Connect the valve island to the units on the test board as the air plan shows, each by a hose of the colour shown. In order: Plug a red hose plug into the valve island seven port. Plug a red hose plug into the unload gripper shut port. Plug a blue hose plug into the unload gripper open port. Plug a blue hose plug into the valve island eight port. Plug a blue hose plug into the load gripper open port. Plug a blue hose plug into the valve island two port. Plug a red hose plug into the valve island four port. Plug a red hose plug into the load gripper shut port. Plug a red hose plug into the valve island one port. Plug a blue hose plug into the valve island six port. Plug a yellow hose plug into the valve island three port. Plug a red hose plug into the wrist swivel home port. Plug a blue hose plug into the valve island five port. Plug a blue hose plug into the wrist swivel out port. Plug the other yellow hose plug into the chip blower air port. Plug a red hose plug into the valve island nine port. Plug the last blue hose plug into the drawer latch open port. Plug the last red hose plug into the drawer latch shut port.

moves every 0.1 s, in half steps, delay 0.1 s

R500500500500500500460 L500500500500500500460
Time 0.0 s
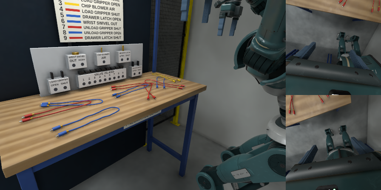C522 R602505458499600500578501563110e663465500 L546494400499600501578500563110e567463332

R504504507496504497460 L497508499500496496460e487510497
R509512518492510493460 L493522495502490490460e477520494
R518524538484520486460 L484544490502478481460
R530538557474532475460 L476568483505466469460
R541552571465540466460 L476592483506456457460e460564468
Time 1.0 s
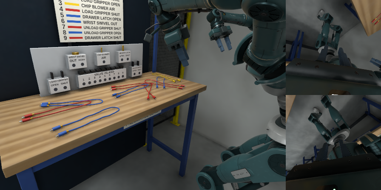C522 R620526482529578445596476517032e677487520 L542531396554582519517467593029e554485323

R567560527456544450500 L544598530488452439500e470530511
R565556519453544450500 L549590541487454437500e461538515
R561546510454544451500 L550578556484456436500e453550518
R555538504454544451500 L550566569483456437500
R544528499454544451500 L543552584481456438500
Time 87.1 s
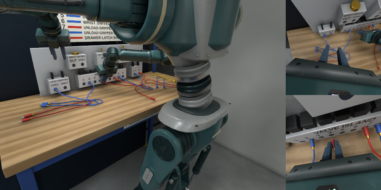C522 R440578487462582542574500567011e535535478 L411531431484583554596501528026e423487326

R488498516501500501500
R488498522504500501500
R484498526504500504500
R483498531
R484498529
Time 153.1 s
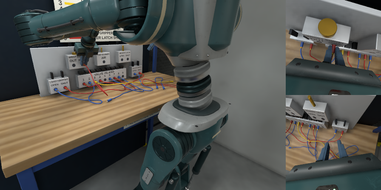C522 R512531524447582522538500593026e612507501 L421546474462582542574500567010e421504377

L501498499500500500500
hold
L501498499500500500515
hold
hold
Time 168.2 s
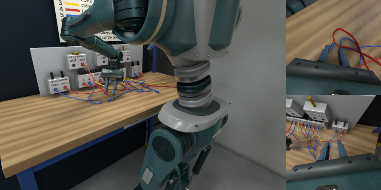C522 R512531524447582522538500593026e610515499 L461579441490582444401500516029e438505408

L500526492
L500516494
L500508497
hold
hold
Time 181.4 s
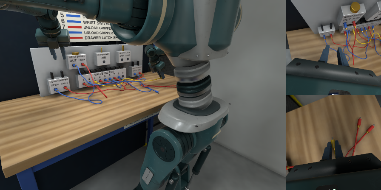C522 R535575515542585533562500422011e586519504 L410531432484582555596500528026e423484326

R407438459481452515500e453442522
R401440454479450514500e446442518
R399444451482446511500e440454510
R397448450486444506500e431468502
R396448451490442502500
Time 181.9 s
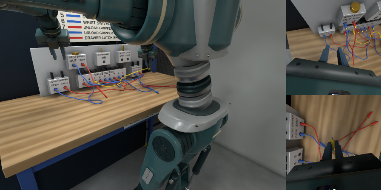C522 R510558504515593532591500458011e574505509 L410531432484582555596500528026e423484326

R393450454499438501500
R390456457506436503500
R389462461514436502500
R386466464520436505500e421468474
R387476467524440509500e431472472
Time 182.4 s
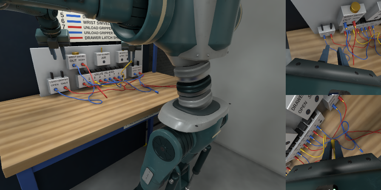C522 R481545491495593536599500514011e551499505 L410531432484582555596500528026e423484326

R391490474525444512500e442486472
R405508489520450510500e466506480
R421524504515458511500e482520487 L500500500
R446532515507470507500
R464532522502480504500
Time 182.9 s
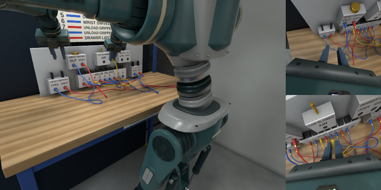C522 R454544487468583545580499559011e538497499 L410531432484582555596500528026e423484326

R481524521500490503500
R489514515
R495504509
R497502503
hold
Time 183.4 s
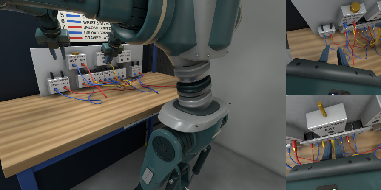C522 R448549491462582542574500567011e538500498 L410531432484582555596500528026e423484326

hold
hold
R499498504499498499500
R496494507
R492494509499500499500
R488498510
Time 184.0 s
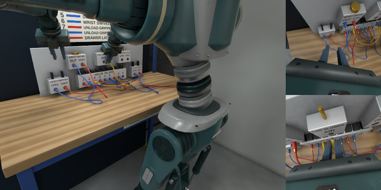C522 R447548492462583542574500567011e538500498 L410531432484582555596500528026e423484326

R488500513
R488500516501500501500
R488498516503500503500
R487498523503500503500
R484498529504500504500
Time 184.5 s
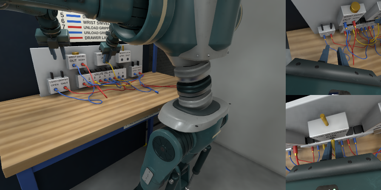C522 R445548494462583541574500568011e536499497 L410531431484582555596500528026e423484326

R482498532
R484498529
hold
R494498513503502503500
R500500503501502501500
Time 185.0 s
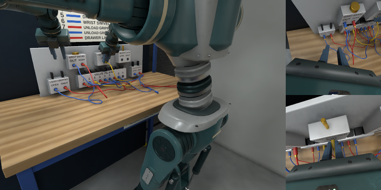C522 R444548495462583541573500568011e536500497 L410531431483582555596500528026e423484326

R501500501
hold
hold
R501500501500500500515
hold
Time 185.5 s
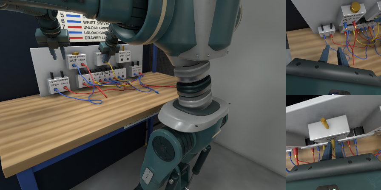C522 R444548495462583541574500568011e536500497 L410531432484582555596500528026e423484326

R500500500
hold
R500496497500502500500
R504490493500504500500
R512480490500508500500e500482503
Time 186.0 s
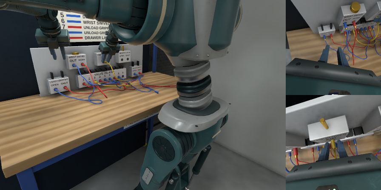C522 R444548495462583542574500567026e536500497 L410531432484582555596500528026e423484326

R523470486499512499500
R539470487496520496500
R560480487493528493500
R583496492488534492500
R603514499483540490500
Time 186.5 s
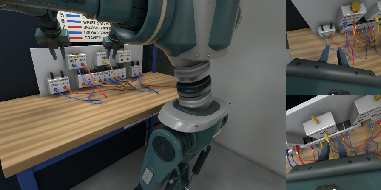C522 R455542492473586544585500553026e538496499 L410531432484582555596500528026e423484326

R616528503480544490500
R619534503480546492500e569524528
R620536501481546494500e576522526
R622536503486548495500e582522523
R622538505489550498500
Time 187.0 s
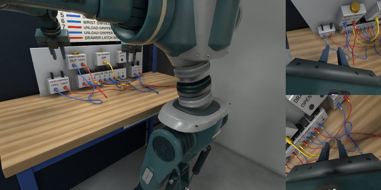C522 R486549492494594535599501514026e554501506 L410531432484582555596500528026e423484326

R622538508493550499500
R621536513499550499500
R620536514503550497500
R620536514508550494500
R620536517512548492500
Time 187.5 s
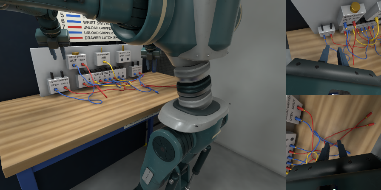C522 R518559495510594532595500468026e579507509 L410531432484582555596500528026e423484326

R618534518515546492500e577496489
R618532518518544489500
R615532516518544486500
R607536513516542485500
R590538511513540485500
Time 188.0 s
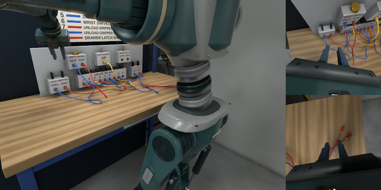C522 R550568500534587536573500432026e600508505 L410531432484582555596500528026e423484326

R567538510508534488500
R541532508504526493500
R522522506503516497500
R509514502501508499500
R501508501500504500500
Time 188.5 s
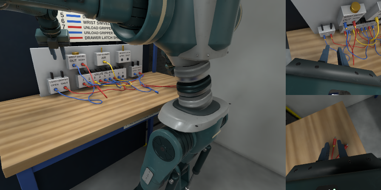C522 R563576502548582531555500416026e607510502 L410531432484582555596500528026e423484326

hold
hold
hold
R501506501500500500504
R504516501
R506526503
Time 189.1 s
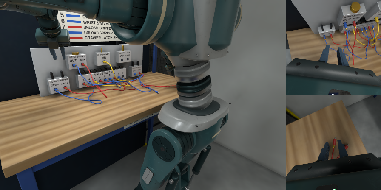C522 R564578502549582531553500415030e607510502 L410531432484582555596500528026e423484326

R506532505499502501500
R507532504
R506526503
R503516503
R500508500
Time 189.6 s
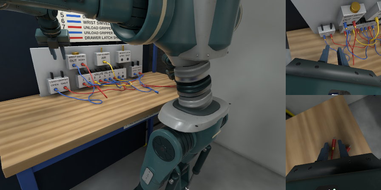C522 R566586503549582530552500415030e607512501 L410531432484582555596500528026e423484326

R500504500
hold
R500500500
hold
R500500500500500500470
hold
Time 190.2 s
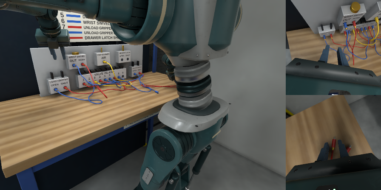C522 R566587503549582530552500415030e607513501 L410531432484582555596500528026e423484326

hold
hold
hold
hold
R500498500
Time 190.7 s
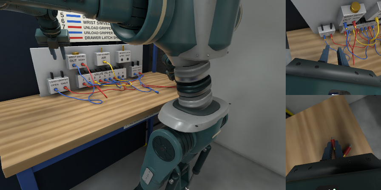C522 R566587503549582530552500415011e607513501 L410531432484582555596500528026e423484326

R499490499500498500500
R497480497500494500500
R487464496499486501500e502480507
R474452498496478504500
R450444498492468509500
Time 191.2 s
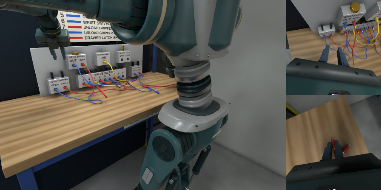C522 R563581503545583533559500419011e608511502 L410531432484582555596500528026e423484326

R426446498488458513500
R402454498481448515500
R387464497478442515500
R377472499479436514500
R375478500483432509500e433494517
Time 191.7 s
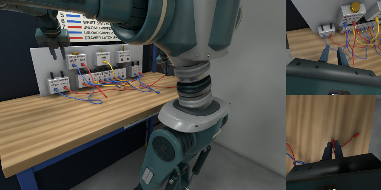C522 R539568502519592534589499453011e602507505 L410531432484582555596500528026e423484326

R373484503492428503500
R373490506501428501500
R374498510511430502500
R375504516520430505500
R379514520524434509500e435502497
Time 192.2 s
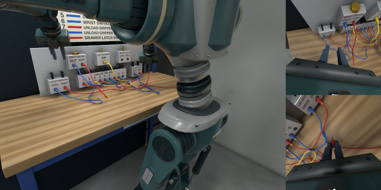C522 R505565504493592537598500518011e581507509 L410531432484582555596500529026e423484326

R385524520525440512500e447504495
R399534525522448512500e460512493
R419544527517456510500e474518493
R445544528509468508500
R464536527503480506500
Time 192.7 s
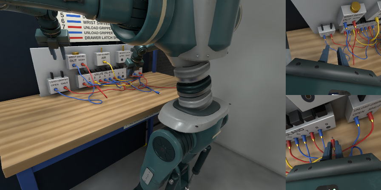C522 R478573510465583545578499562011e567509507 L410531432484582555596500528026e423484326

R480524522501490501500
R489514515500496500500
R496508507
hold
hold
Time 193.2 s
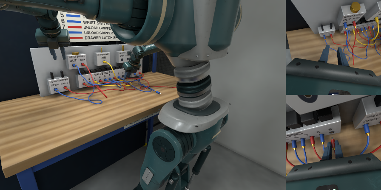C522 R473578514461582542574500568011e566512506 L410531432484582555596500528026e423484326

R500500500
hold
hold
hold
hold
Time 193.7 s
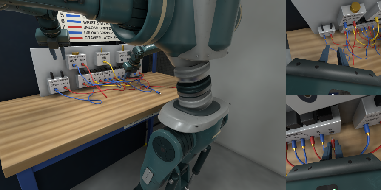C522 R473578514461582542574500567011e566512506 L410531432484582555596500528026e423484326

hold
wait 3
R499498504499500499500
R499496507497502497500
R495498509
R491500510
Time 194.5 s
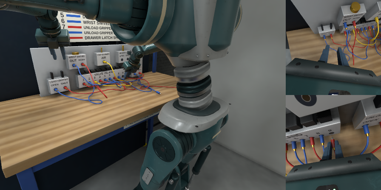C522 R473577515462582542574500567011e565511506 L410531432484582555596500528026e423484326

R488500513
R489498515
R488496516503500503500
R485496522
R483494525504500504500
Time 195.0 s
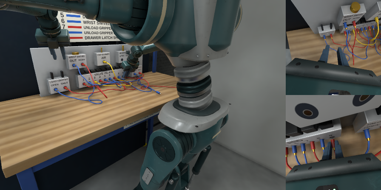C522 R471577518463583542574500567011e563511506 L410531431484582555596500528026e423484326

R480494528
R480494528506500505500
R487494520
R495496512503502503500
R501498501501502501500e501494501
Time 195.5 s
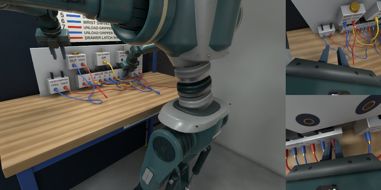C522 R470577519462583541574500568011e562511506 L410531431483582555596500528026e423484326

R503500500
R501500499500500500500
hold
hold
hold
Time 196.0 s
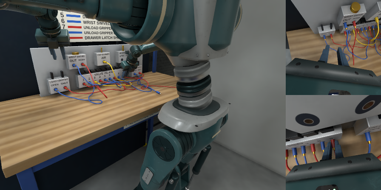C522 R470577519462583541574500567011e562511506 L410531432484582555596500528026e423484326

hold
R503500500500500500515
hold
hold
hold
R500496497
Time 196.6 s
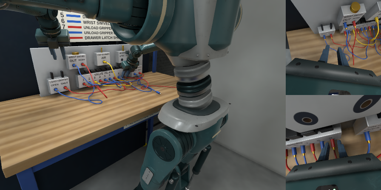C522 R470577519462583541574500567026e563511506 L410531432484582555596500528026e423484326

R504488496500496500500
R511476488500490500500
R517464481500484500500
R526458475500474500500
R533456470500460500500
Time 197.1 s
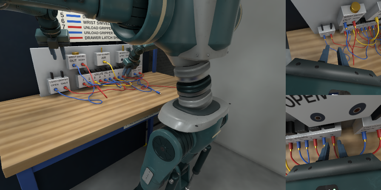C522 R473571516459583538567500574026e567508507 L410531432484582555596500528026e423484326

R539462466500444500500
R543472461500432500500e574464508
R545482460499428501500e570460504
R545488460497426500500e562466500
R543492461497424500500
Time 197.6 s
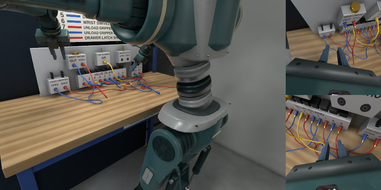C522 R484563506445583510517500599026e585499510 L410531432484582555596500528026e423484326

R541494461499426501500
R542496463499426501500
R542498463500424500500
R543500461499424501500
R545502460499424501500
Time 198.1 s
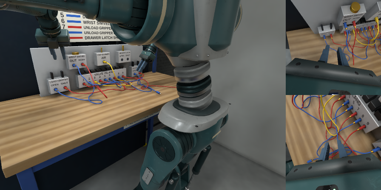C522 R496562496451583472449500586026e595497509 L410531432484582555596500528026e423484326

R545504460499424501500
R545506460500422500500
R545510462500424500500e472506504
R545512462499424501500e466504504
R545512462499424501500e463504505
